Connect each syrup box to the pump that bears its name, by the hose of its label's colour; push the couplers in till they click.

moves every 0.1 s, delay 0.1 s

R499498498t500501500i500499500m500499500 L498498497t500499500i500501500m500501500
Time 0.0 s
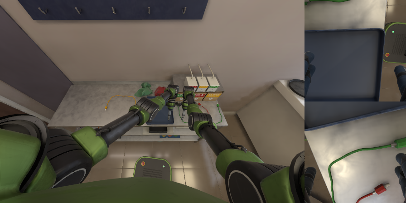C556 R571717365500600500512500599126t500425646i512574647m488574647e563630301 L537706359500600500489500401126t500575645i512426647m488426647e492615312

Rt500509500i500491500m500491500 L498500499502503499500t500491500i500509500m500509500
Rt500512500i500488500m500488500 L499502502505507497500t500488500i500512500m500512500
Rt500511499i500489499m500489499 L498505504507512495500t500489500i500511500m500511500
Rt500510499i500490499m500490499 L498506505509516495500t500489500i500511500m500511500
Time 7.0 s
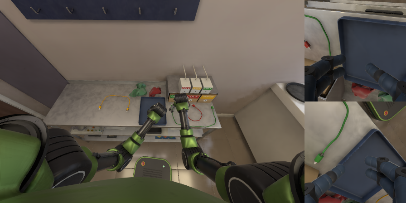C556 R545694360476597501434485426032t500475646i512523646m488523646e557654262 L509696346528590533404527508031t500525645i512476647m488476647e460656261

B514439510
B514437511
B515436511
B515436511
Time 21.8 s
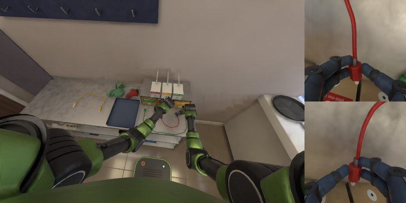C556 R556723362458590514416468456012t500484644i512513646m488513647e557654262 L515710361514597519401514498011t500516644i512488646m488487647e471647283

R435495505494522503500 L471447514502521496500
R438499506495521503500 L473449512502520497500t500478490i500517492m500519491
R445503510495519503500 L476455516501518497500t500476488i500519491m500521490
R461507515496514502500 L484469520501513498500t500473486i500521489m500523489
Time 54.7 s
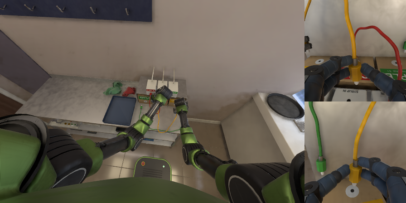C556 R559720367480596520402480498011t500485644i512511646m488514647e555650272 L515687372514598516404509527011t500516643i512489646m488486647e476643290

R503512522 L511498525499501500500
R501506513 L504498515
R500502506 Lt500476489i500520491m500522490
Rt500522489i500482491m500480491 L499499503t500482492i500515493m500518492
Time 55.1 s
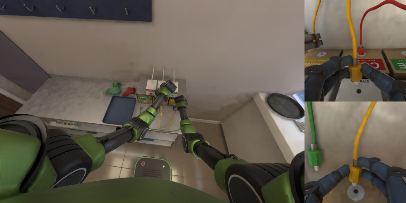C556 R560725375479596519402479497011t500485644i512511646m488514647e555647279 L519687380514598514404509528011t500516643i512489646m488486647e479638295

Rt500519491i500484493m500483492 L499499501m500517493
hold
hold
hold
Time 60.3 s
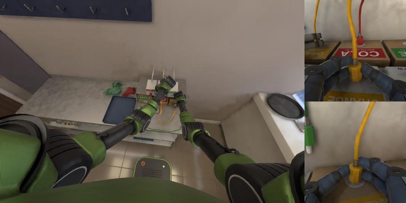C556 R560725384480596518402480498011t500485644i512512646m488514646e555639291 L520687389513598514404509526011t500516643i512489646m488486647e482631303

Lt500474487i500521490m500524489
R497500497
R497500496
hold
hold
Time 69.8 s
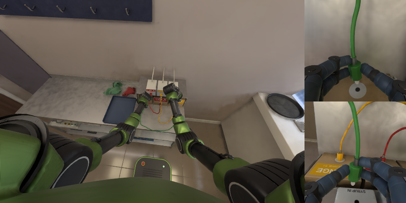C556 R545688374499599514401501489012t500484644i512513645m488513646e546646281 L479724385515598513406510533012t500516644i512487645m488486646e461646292

R497495514t500518492i500486494m500483493 L501501503
R500498508
hold
hold
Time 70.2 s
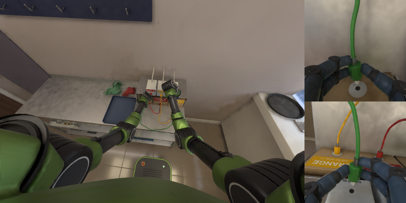C556 R544687377499599514401500489012t500484644i512513646m488513647e545643284 L479725385515598513406510533012t500516644i512487645m488486646e461645292

hold
R500499499
hold
hold
R500500503 L501500502
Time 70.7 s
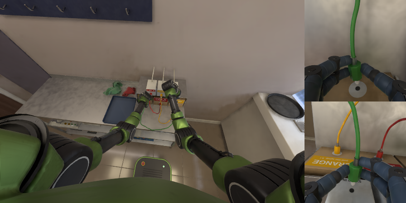C556 R544687378499599514401500489012t500484644i512513646m488513647e546643284 L479725386515598513406510533012t500516644i512487645m488486646e461645293

R500501506 L502500506
R501501509 L502500509500499500500
R501500510 L502500510
R501500510 L502500509
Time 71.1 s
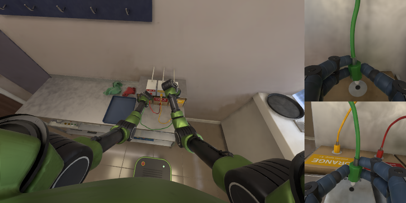C556 R544688380499599514401500489012t500484644i512513646m488513647e545642287 L479725388515598513406510533012t500516644i512487645m488486646e462643296

R501499509 L502499508
R501499508 L501498507
R502499507 L501498507
hold
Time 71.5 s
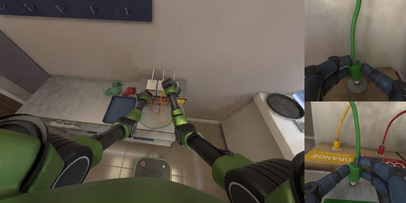C556 R545688383499599514401500489012t500484644i512513646m488513647e545640289 L480725391515598513406510532012t500516644i512487645m488486646e463641299

hold
Rt500521490i500484493m500481491 Lt500479490i500517493m500518492
Rt500523489i500482492m500478490 Lt500476489i500519492m500520491
Rt500526487i500480491m500476489 Lt500474486i500521490m500522489
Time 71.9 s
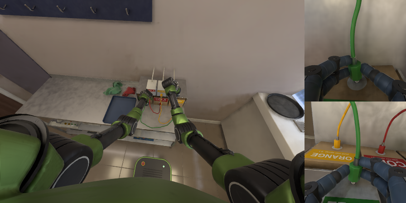C556 R545688384499599514401500489012t500484644i512513646m488513647e545640290 L480725392515598513406510532012t500515644i512487646m488486646e463640301

hold
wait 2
R500499505 L501499506
R501499510 L502499510
R501499514 L502498514501500500500
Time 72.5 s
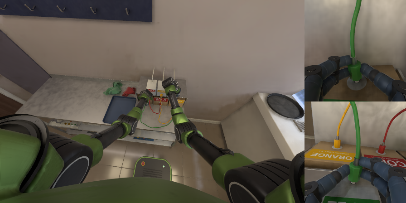C556 R545688386499599514401500489012t500484643i512513646m488513647e545639292 L480725393515598513406510532012t500515643i512487646m488486646e464639303

R502500514 L502499515
R501499514 L503498515
R501500514 L503498514
L502499512
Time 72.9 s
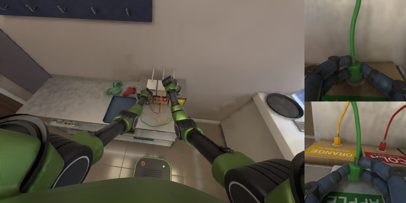C556 R546688389499599513401500489012t500485643i512514646m488514647e545636296 L480725397514598513406510532012t500515643i512486646m488486646e465635309

R501500509 L502499509
R500500505 L502499506
R500500501 L501499502
R499500498 L501499498
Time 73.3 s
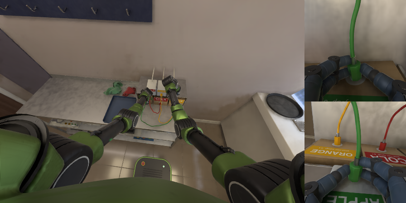C556 R546688389499599513401500489012t500485643i512513646m488514647e545637296 L480725397515598513406510532012t500515643i512486646m488485646e465635309

R499500496 L500498496
L500498496
hold
hold
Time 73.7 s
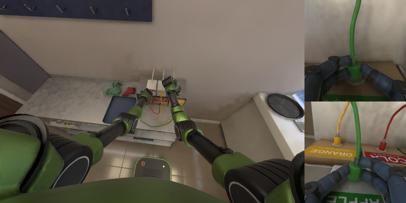C556 R545688386499599514401500489012t500485643i512513646m488514647e545638292 L480725394515598514406510532012t500515643i512486646m488486646e464638303

Lt500480491i500517493m500519492
Lt500482492i500516494m500517493
Lt500479490i500518492m500520491
Rt500525487 Lt500478489i500519492
Rt500518492i500487494m500484493 L500499498t500484493i500512495m500514494
R499498498t500503499i500500499m500499498 L500498498t500498499i500499499m500501498
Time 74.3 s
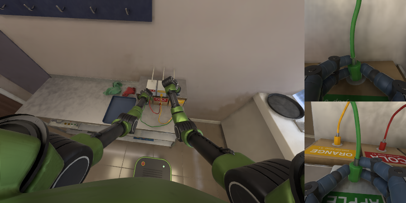C556 R545687386499599514401500489012t500484644i512513646m488514647e545638291 L480725394515598514406510532012t500515643i512486646m488485646e464638302

R499491495t500492502i500509501m500509500 L499490495t500509502i500491501m500492500
R499481490t500490502i500511501m500511500 L496479491t500510502i500489501m500490500
R499467484501500500500t500490502i500510501m500510500 L493464484t500510502i500490501m500490501
R501457477502500500500t500496501i500505500m500505500 L489454477501500500500t500504501i500496501m500496501
R503458467504500500500i500501500m500501500 L485449469503500499500i500499500
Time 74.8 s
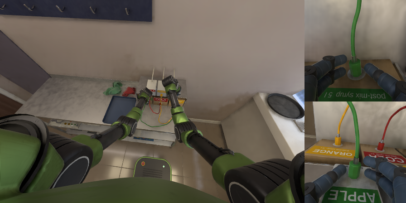C556 R545681383499599514401500489033t500474646i512524647m488524646e545640288 L479718391515598514406510532033t500526645i512476647m488476646e461644295

R506465457505500499500 L481451461505500499500t500499500m500501500
R511481446507500499500m500499500 L477458452508500499500
R514494439509501499500 L474465446510500499500
R516504435510501499500 L473469442510500499500
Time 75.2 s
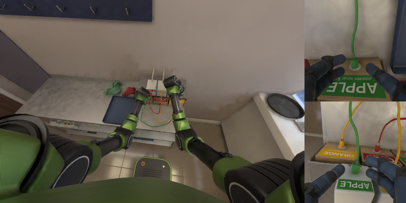C556 R547671370499598521401502489033t500474646i512524647m488524646e548648275 L473703380516597520406509533032t500525646i512476647m488476647e455653276

R516507435509500499500 L473470441509500499500
R515506438508500499500 L474470444508500499500
R513504443506500499500 L475471449506500499500
R510500455504500499500 L480475460505500499500
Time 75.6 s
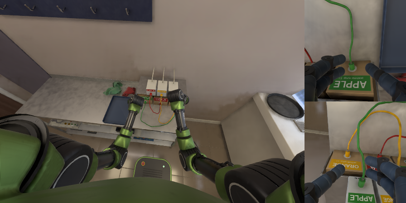C556 R552673351500595531401504490033t500474646i512524647m488524646e552656253 L465694363517594530406506533032t500525646i512476647m488476647e448657256

R508498467503500499500 L485480472
R505497481 L492488483502500500500
L496494492
R501499496
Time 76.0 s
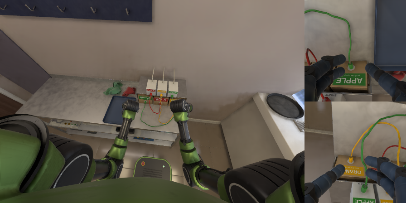C556 R555673342501594534401505490033t500474646i512524647m488524646e554657245 L460688354518593533406506534032t500525646i512476647m488476647e446657249

hold
hold
hold
hold
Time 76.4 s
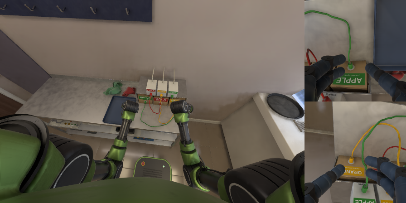C556 R555673341501594534401505490033t500474646i512524647m488524646e554657244 L460688354518593534406506534032t500525646i512476647m488476647e446657248

hold
L500499499
hold
hold
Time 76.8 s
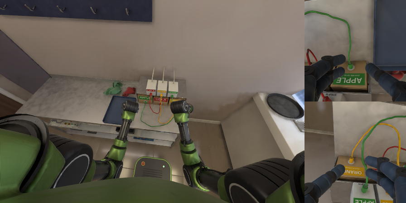C556 R555673341501594534401505490033t500474646i512524647m488524646e554657244 L460688354518593534406506534032t500525646i512476647m488476647e446657248

hold
hold
hold
hold
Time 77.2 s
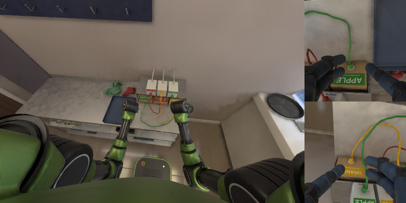C556 R555673341501594534401505490033t500474646i512524647m488524646e554657244 L460688354518593534406506534032t500525646i512476647m488476647e446657248

done
